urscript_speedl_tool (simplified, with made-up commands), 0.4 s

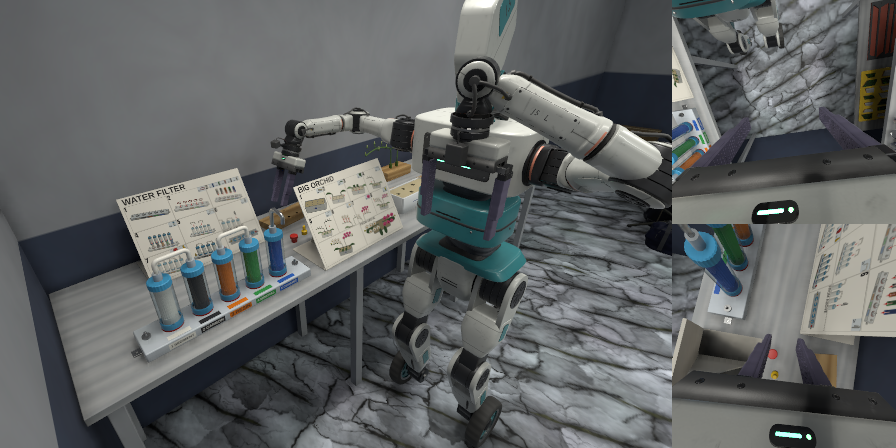R -219 535 1169, -28 92 -27, -71 0 71, 46. L 227 330 611, 0 100 0, 66 0 -75, 128. Base. Camera 1516, -1 48 88, 100 2 0

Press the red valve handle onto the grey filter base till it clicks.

right: speedl(in_tool([-0.096, -0.011, 0.031, 0.27, 0.19, -0.60]), a=5)
right: rq_move(163)
left: speedl(in_tool([0.000, 0.000, 0.000, 0.00, 0.00, 0.00]), a=5)
left: rq_move(0)
set_base([0.000, 0.000, 0.000])
